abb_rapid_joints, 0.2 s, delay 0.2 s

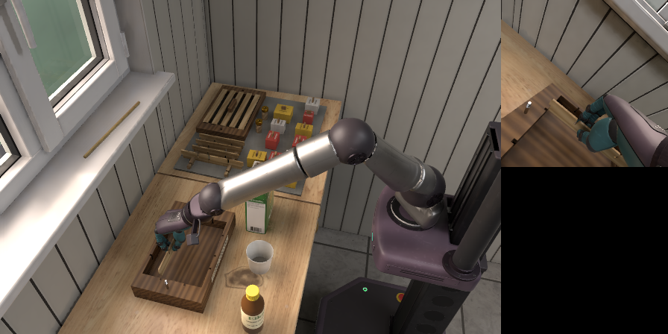R joints -37 48 -18 75 -3 19 25, 686 276 88, 8 3 -100, 99 11 8, 0, tips 14 37 124, 24 53 125, 6 51 125, -10 43 56, -22 42 51. Torso joints 681. Base. Camera 284 886 1052, 20 -70 -69, -96 -27 -1
MoveAbsJ [-36.7,47.6,-17.9,75.1,-2.8,18.9,25.2], vmax, fine, tool0;
g_MoveTo 0.0;
Set_thumb [14.0,37.0,123.6];
Set_index [23.8,52.6,124.6];
Set_middle [5.6,50.5,124.8];
Set_ring [-9.9,42.7,55.5];
Set_little [-22.2,42.1,51.1];
Set_torso [680.8];
Set_base [0.0,0.0,0.0];

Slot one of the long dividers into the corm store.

MoveAbsJ [-37.1,49.8,-18.4,74.7,-2.8,17.9,25.9], vmax, fine, tool0;
Set_thumb [13.2,49.2,119.1];
Set_index [22.1,48.0,122.5];
Set_middle [5.3,44.2,121.6];
Set_ring [-9.9,42.9,55.2];
Set_little [-21.7,41.6,51.5];
Set_base [0.0,-0.1,0.0];
